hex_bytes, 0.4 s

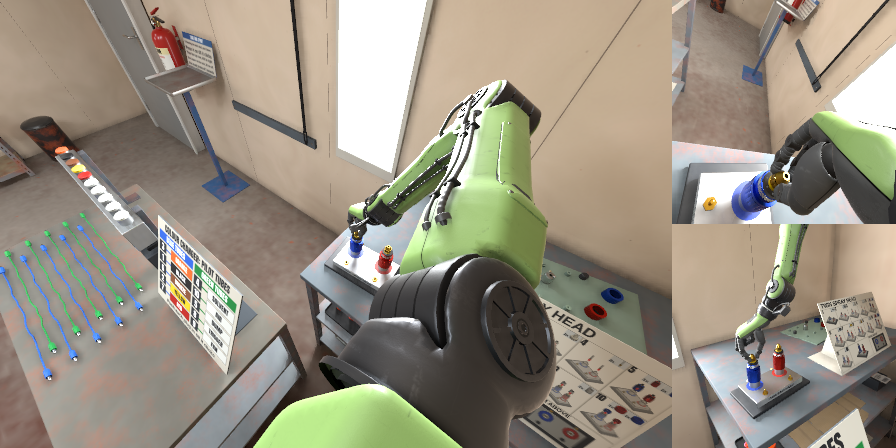R 69 654 517, 2 100 -2, -38 3 92, 8, tips 11 33 123, 25 55 125, 3 57 124, -10 43 56. Base. Head -52 50. Camera 1641, 0 77 64, 100 0 0

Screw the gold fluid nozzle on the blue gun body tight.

7F97FC8037C48ECA4BFFF8148047F47FE7ED7F68038268158008008007FF8007FD800800
